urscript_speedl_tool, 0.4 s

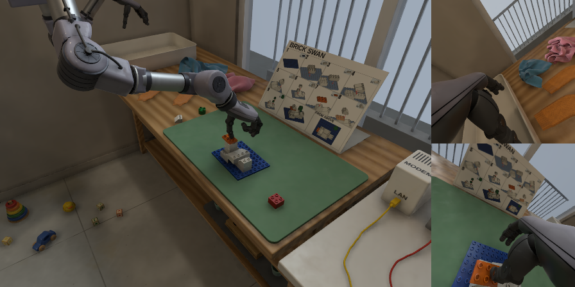R 81 533 770, 0 100 0, 96 0 29, 54, tips 15 12 124, 24 81 125, 5 82 125, -11 40 66, -27 38 60. L -399 369 1490, 0 100 0, -82 0 -58, 96, tips 15 12 123, 26 -105 124, 5 -106 125, -16 -106 122, -40 -102 103. Base. Camera 631, -1 60 80, 100 1 0

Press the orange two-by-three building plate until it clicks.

speedl(in_tool([0.001, -0.001, 0.013, 0.00, 0.00, 0.00]), a=5) # right
rq_move(109) # right
set_thumb([0.000, 0.000, 0.000]) # right
set_index([0.000, 0.000, 0.000]) # right
set_middle([0.000, 0.000, 0.000]) # right
set_ring([0.000, 0.000, 0.000]) # right
set_little([0.000, 0.000, 0.000]) # right
speedl(in_tool([0.000, 0.000, 0.000, 0.00, 0.00, 0.00]), a=5) # left
rq_move(0) # left
set_thumb([0.000, 0.000, 0.000]) # left
set_index([0.000, 0.000, 0.000]) # left
set_middle([0.000, 0.000, 0.000]) # left
set_ring([0.000, 0.000, 0.000]) # left
set_little([0.000, 0.000, 0.000]) # left
set_base([0.000, 0.000, 0.000])
